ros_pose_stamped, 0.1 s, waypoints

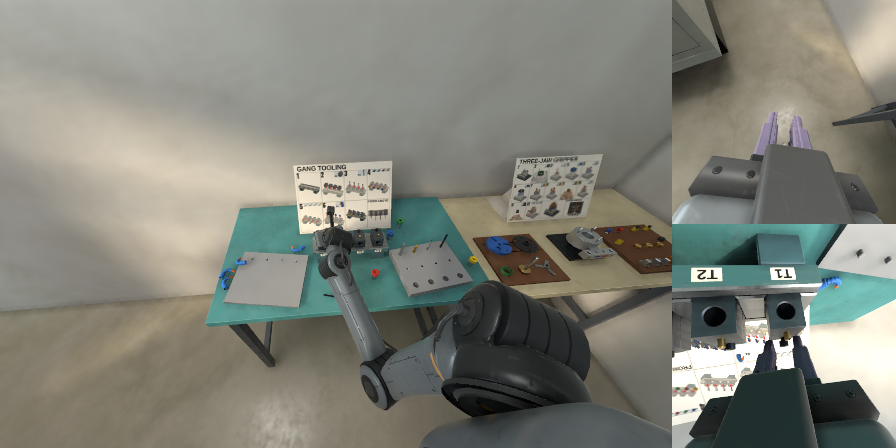R 480 -567 987, 55 -53 -64, 70 72 1, 26. L 531 294 1060, 60 11 -79, 3 -99 -12, 20. Base. Head -65 46. Camera 194 -73 1631, 29 -63 -72, -91 -42 0
right_pose: {position: {x: 0.4803, y: -0.5675, z: 0.9867}, orientation: {x: 0.343, y: 0.839, z: -0.157, w: 0.392}}
right_gripper: {position: 0.0258}
left_pose: {position: {x: 0.5308, y: 0.2936, z: 1.0602}, orientation: {x: -0.946, y: 0.002, z: -0.319, w: 0.061}}
left_gripper: {position: 0.0205}
base: {forward: 0.0000, left: 0.0000, turn_left: 0.000}
head: {pan: -1.132, tilt: 0.808}

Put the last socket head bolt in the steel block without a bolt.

right_pose: {position: {x: 0.4803, y: -0.5675, z: 0.9887}, orientation: {x: 0.341, y: 0.840, z: -0.160, w: 0.391}}
left_pose: {position: {x: 0.5310, y: 0.2937, z: 1.0607}, orientation: {x: -0.946, y: 0.006, z: -0.319, w: 0.062}}
base: {forward: 0.0002, left: -0.0002, turn_left: 0.001}
head: {pan: -1.125, tilt: 0.811}
